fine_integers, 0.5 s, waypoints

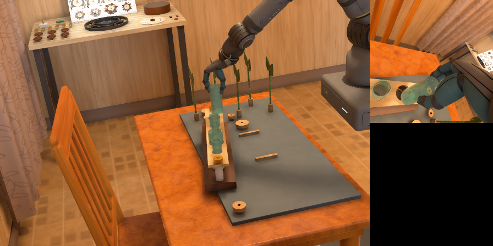R 533 -80 194, 0 0 -100, 71 -70 0, 32, tips 13 17 105, 17 62 105, 4 61 106. Base. Camera 752 1483 845, -6 -90 -43, -99 12 -11
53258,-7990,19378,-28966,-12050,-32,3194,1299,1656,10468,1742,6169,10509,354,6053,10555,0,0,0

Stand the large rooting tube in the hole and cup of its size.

54620,-7865,18681,-28643,-12773,-127,1703,1335,2956,10214,1773,5363,10408,316,5551,10421,16,10,-1
